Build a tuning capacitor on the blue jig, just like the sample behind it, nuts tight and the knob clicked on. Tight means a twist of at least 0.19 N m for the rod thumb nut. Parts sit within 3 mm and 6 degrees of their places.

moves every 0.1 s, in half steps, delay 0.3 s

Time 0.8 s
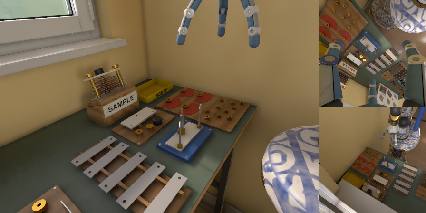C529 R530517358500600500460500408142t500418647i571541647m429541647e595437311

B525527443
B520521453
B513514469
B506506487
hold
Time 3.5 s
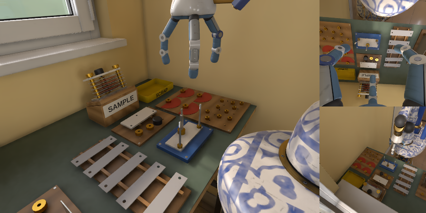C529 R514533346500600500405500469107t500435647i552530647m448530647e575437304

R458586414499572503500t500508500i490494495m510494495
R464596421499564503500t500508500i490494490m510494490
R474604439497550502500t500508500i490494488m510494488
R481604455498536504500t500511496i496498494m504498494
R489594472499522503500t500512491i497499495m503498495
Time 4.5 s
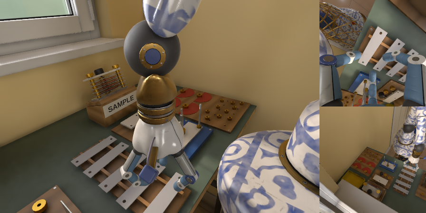C529 R498580312500600500420500560048t500467636i528516633m473516633e536446314

Rt500498497m495503502
hold
Rt500500498i501501500
Rt500500499
hold
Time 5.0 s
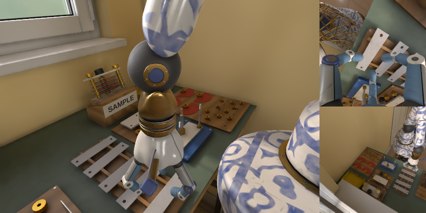C529 R498582312500600500420500560047t500468633i527516632m472516633e535446314

R499500503
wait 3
R502512496
R503526494500498500500
R501532495
R501528497
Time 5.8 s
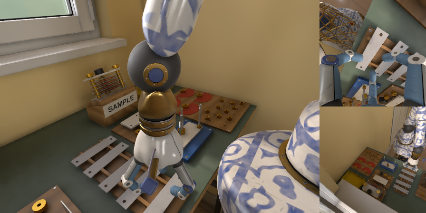C529 R498582312500600500420499560048t500468633i528516632m472516633e534447314

R500518500
R500510500t500502500i498499500m503498500
Rt500504500i496497500m505497500
R500502500t500504500
Ri496498500m504498500
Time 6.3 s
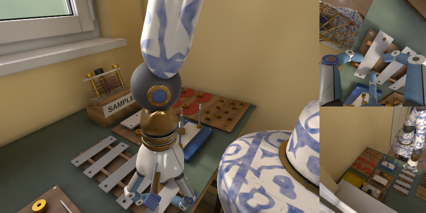C529 R499589311500600500420500560047t500468633i527516632m472516632e527450313

Rt500503499i499500499m501499499
Rt500504499i498499499m501499499
Rm501499499
hold
hold
hold
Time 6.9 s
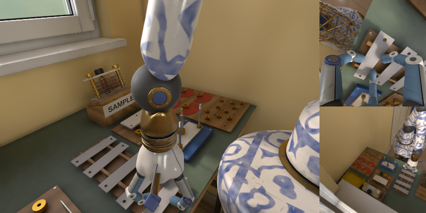C529 R499589311500600500420500559039t500472633i523515632m477514632e527450313

R498498501
R498486501
R500470500
R501438502
R503412510
R512400530
R520404551
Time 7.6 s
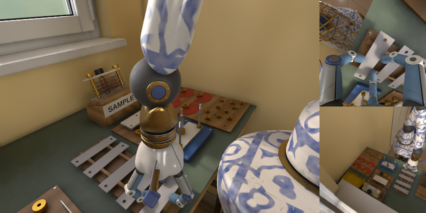C529 R498582312499600500420499559038t500473633i523515632m477514632e535446313

R528428578499502498500
R537454601
R543476616
R548492620501502497500
R544498610
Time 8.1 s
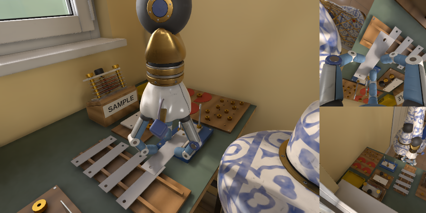C529 R505561328499600500420499560038t500473633i523515632m477514632e558439312

R541500604502502499500
R532512581
R523522556
R514526533
R507522512
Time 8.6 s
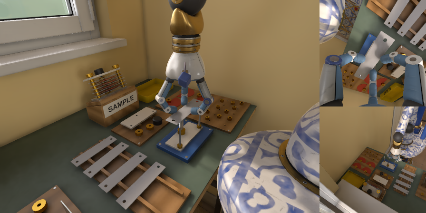C529 R516560354499600499421500561038t500473633i523515632m477514632e558439318

R502514503
hold
hold
hold
R500504500
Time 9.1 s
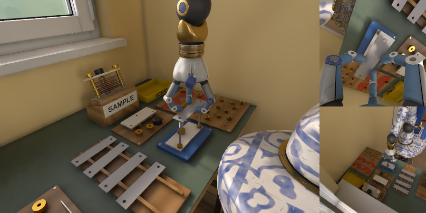C529 R518565360500600500421500561038t500473633i523515632m477514632e555441323

R500510500
R500516500
R500518500
hold
R500504500
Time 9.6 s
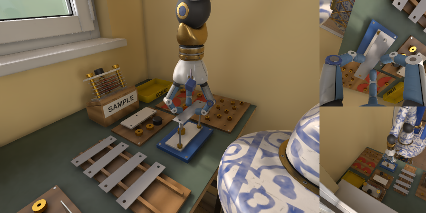C529 R518568360500600500421500561038t500473633i523514632m477514632e554441324

hold
hold
R498510501
R498522501
R498542501
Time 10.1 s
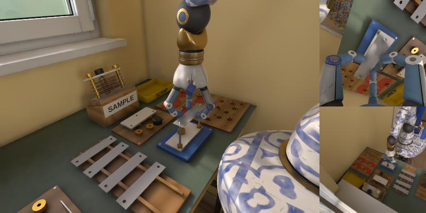C529 R518569360500600500421500561038t500473633i523514632m477514632e553442325

R498558501
R498568501
R500554500
R502536499
R501522502t500502499
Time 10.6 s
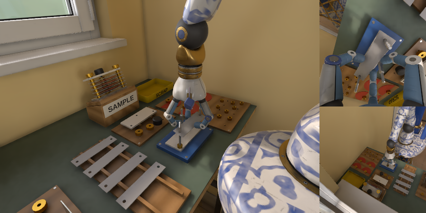C529 R518581360500600500421500561038t500472633i522514631m478514631e545447333

Rt500499502i500501500m500501500
Rt500498503
Rt500498501i501502500m499502500
Rt500497500i502502500m498502500
Rt500497500i503502500m497502500
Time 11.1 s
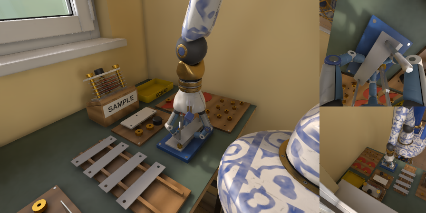C529 R518587360500600500421500561037t500471633i522514631m478514631e541449337

Rt500497500i503501500
Ri502501500
R500498500
R499486498i501500501m499500501
R501466497t500501500i502500501m498500501
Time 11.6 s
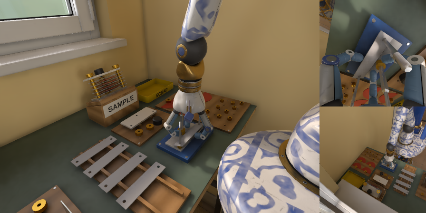C529 R518586360500600500421500561045t500467633i525516632m475516631e541449337

R501436497
R501412497t500501499
R508404502500496500500
R519416510499492498500t500502499i498498500m502498500
R540442526499486498500t500508500i493495500m507496500
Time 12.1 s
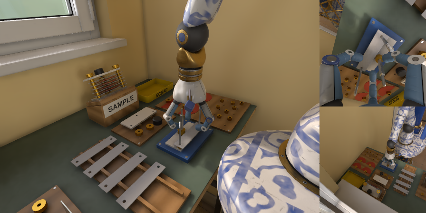C529 R518571360499600500420499561047t500468633i527516632m473516632e550443327

R563468542499478498500t500511500i490494500m509494500
R588488558499468498500t500506500i496498500m504498500
R605502567499460498500t500504500i496498500m504498500
R605518567502460499500t500502500
R598534564502462499500
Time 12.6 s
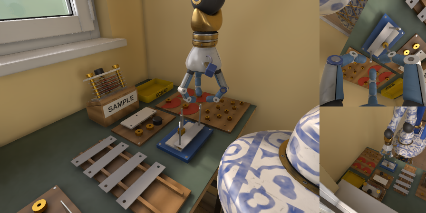C529 R532560368500600500411500546029t500478632i520511633m480511632e562439320

R582560550501470497500t500500499i497498498m503498498
R560584537501478497500t500501500i499500500m501499500
R535588521502486499500t500501499i498499499m502499499
R516576512502494499500i498499499
R505552504t500500501i501500501m499500501
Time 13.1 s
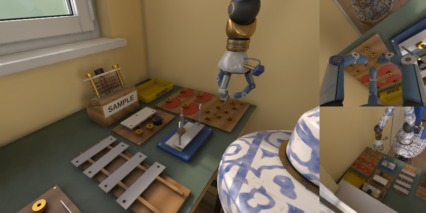C529 R556572383499600499401500516023t500479632i517510632m483510632e562443336

R500534500
R501516497t500500501
hold
hold
hold
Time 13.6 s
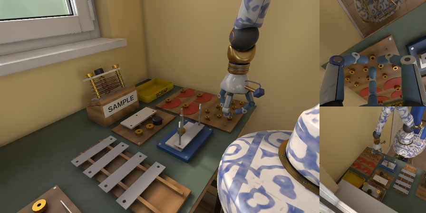C529 R558585384500600500401500514023t500480633i517510633m483510633e561449348

R499510503
R500522504
R501526502
R500522500t500503500i497499500m503499500
R499514498t500505500i495498500m504498500
R500508500t500505500i495497500m505498500
